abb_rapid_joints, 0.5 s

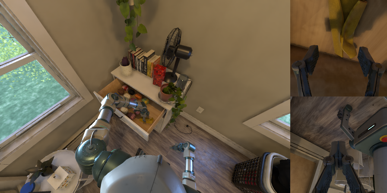R joints -1 3 -8 81 30 -80 59, 334 -112 581, -6 45 -89, -85 -50 -19, 0. L joints 71 31 -123 70 -86 36 -44, 484 215 639, 2 -16 -99, 99 11 0, 70. Torso joints 386. Base. Head 25 55. Camera 67 32 1679, 52 24 -82, 42 -91 0
T_ROB_R: MoveAbsJ [-0.6,3.3,-7.9,81.1,30.2,-80.0,59.4], vmax, fine, tool0;
T_ROB_R: g_MoveTo 0.0;
T_ROB_L: MoveAbsJ [70.6,30.9,-122.9,70.0,-85.8,35.9,-43.8], vmax, fine, tool0;
T_ROB_L: g_MoveTo 70.2;
Set_torso [386.0];
Set_base [0.0,0.0,0.0];
Set_head [24.9,55.0];

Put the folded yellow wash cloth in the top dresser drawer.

T_ROB_L: MoveAbsJ [66.9,30.8,-118.8,64.7,-80.4,35.5,-52.0], vmax, fine, tool0;
T_ROB_L: g_MoveTo 48.2;
Set_base [0.0,0.1,0.0];
